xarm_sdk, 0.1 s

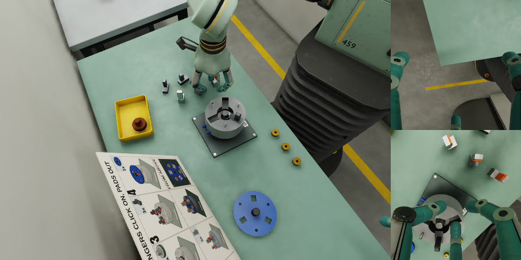R 427 -264 150, 1 -1 -100, -96 28 -1, 34, tips 0 -25 146, 21 12 147, -22 12 146. L 487 303 218, 0 0 -100, 0 -100 0, 142, tips 0 82 147, 71 -41 147, -71 -41 147. Base. Camera 731 3 689, -28 -34 -90, -68 73 -6
right.set_servo_cartesian([427.3, -263.7, 150.0, -179.4, -0.7, -106.5])
right.set_gripper_position(202)
right.move_thumb(0.0, -24.9, 146.3)
right.move_index(21.5, 12.5, 146.7)
right.move_middle(-21.6, 12.4, 146.2)
left.set_servo_cartesian([486.5, 303.1, 217.6, -180.0, 0.1, 0.0])
left.set_gripper_position(850)
left.move_thumb(0.0, 82.0, 146.6)
left.move_index(71.1, -41.0, 146.5)
left.move_middle(-71.1, -41.0, 146.5)
base.move(0.0, 0.0, 0.0)

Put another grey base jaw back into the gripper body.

right.set_servo_cartesian([417.6, -333.2, 130.8, -179.5, -0.7, -104.0])
right.set_gripper_position(203)
right.move_thumb(0.0, -24.4, 146.3)
right.move_index(21.7, 12.7, 146.8)
right.move_middle(-21.5, 12.4, 146.0)
left.set_servo_cartesian([486.6, 303.5, 217.4, -179.9, 0.1, 0.1])
base.move(0.1, 0.1, 0.0)
